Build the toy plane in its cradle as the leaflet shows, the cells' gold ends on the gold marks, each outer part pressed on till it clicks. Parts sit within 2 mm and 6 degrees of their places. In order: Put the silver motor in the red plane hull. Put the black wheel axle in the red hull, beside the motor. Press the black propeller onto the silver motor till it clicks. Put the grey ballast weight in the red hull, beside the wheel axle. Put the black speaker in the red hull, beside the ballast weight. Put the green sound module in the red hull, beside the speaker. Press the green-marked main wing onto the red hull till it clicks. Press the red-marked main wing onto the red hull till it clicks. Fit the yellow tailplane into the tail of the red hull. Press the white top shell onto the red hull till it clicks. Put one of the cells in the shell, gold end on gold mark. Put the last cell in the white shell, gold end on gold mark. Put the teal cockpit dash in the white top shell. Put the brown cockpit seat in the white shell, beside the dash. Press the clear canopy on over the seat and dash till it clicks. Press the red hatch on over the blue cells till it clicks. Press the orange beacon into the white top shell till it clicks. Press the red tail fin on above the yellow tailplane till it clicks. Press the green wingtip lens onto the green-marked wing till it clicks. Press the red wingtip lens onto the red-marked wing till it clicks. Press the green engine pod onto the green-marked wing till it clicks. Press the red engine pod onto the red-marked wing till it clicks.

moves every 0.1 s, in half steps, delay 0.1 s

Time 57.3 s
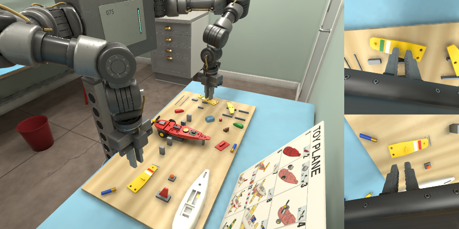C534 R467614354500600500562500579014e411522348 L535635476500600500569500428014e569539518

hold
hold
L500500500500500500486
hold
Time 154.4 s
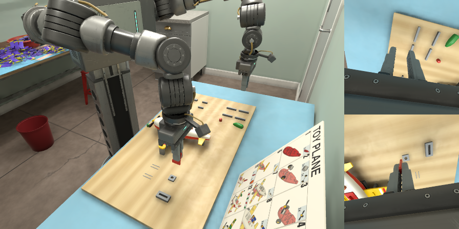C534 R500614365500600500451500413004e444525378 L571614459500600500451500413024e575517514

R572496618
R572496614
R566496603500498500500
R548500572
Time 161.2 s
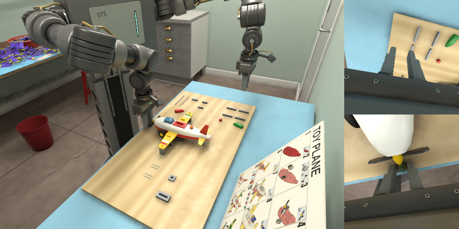C534 R466637429500600500451500413024e447539379 L571614459500600500451500413024e575518514

hold
hold
hold
hold
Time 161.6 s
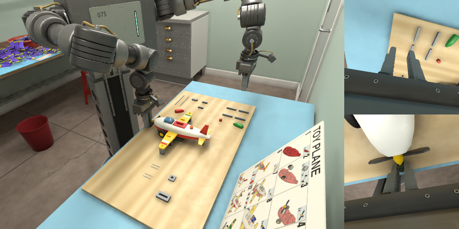C534 R466637429500600499451499413012e447539379 L571614459500600500451500413024e575518514

hold
R500484500
R502462499
R513432500
R531414504e502420508
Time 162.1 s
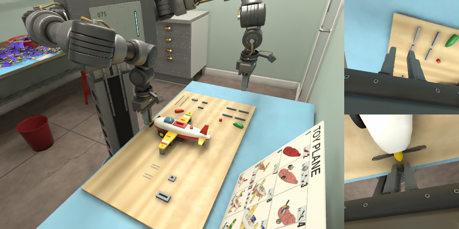C534 R467629429500600499451499413012e447533379 L571614459500600500451500413024e575518514

R566432508e518438525
R599466515e536468542
R622492521
R631502521
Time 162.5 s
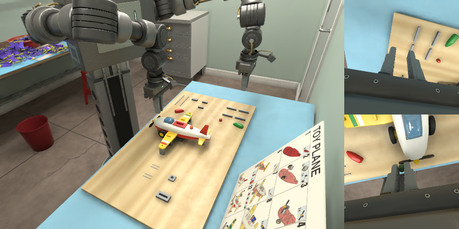C534 R485620431499600499451499413012e454524388 L571614459500600500451500413024e575518514

R628508518
R612512515501500497500
R581510511
R544506506
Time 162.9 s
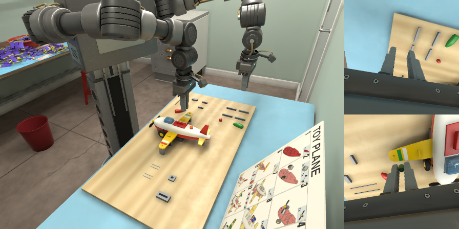C534 R508622435499600500451500413012e464527402 L571614459500600500451500413024e575518514

R516502500
R504500498
hold
hold
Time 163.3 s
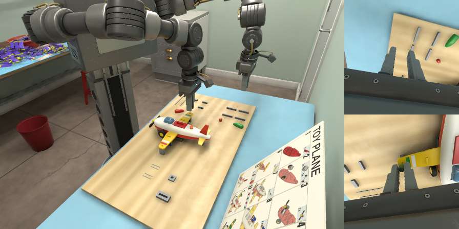C534 R510622435500600500451500413012e464528403 L571614459500600500451500413024e575518514

R500506500499500503500
R499510498
R499512498
R497512499
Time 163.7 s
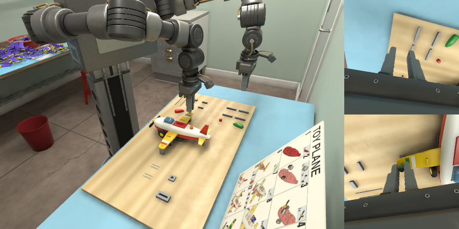C534 R510624435499600499451499413012e465529404 L571614459500600500451500413024e575518514

hold
hold
hold
R500502500
R498504501
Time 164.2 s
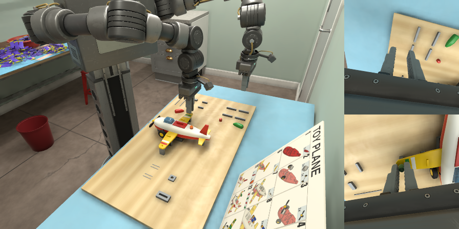C534 R510625435499600499451499413012e465530404 L571614459500600500451500413024e575518514

R498506501
R498506501
R500508500
R500508500
